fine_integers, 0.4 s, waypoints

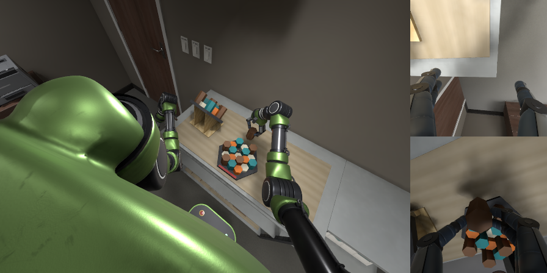R 646 122 171, 0 0 -100, -25 -97 0, 37, tips 0 -27 144, 12 28 146, -12 28 146. L 389 622 87, 15 19 -97, -98 18 -11, 126, tips 0 75 145, 12 -74 147, -12 -74 147. Base. Camera 90 46 849, 42 34 -84, 62 -78 0
64636,12200,17062,31118,-3989,53,3748,0,-2658,14425,1152,2808,14645,-1151,2790,14632,38883,62174,8726,-18752,22214,708,12610,0,7518,14543,1151,-7409,14653,-1152,-7409,14653,0,0,0

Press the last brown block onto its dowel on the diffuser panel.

56360,13417,19825,31119,-881,36,2380,0,44,13282,1152,401,13847,-1152,577,13884,38895,62133,8754,-18867,22187,655,12610,0,7519,14542,1151,-7410,14652,-1152,-7410,14652,6,20,0
